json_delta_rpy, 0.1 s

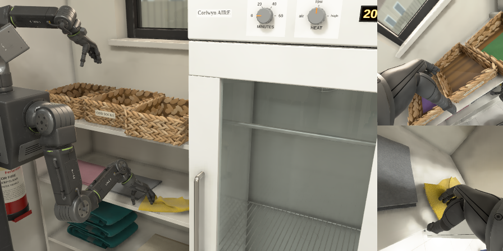R 428 -271 880, 0 0 -100, 68 -73 0, 62, tips 12 3 104, 18 76 106, 3 78 105, -11 76 102, -22 75 92. L 406 -65 1474, 0 0 -100, -100 0 0, 81, tips 13 10 103, 18 -89 104, 3 -90 105, -11 -90 102, -24 -88 86. Camera -674 -1108 1685, 83 46 -32, 48 -88 -1

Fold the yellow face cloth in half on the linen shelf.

{"right": {"position": {"x": -5.1, "y": -2.0, "z": -2.0}, "rotation": {"roll": -2.3, "pitch": -2.1, "yaw": -0.2}, "grip": 0.77}}
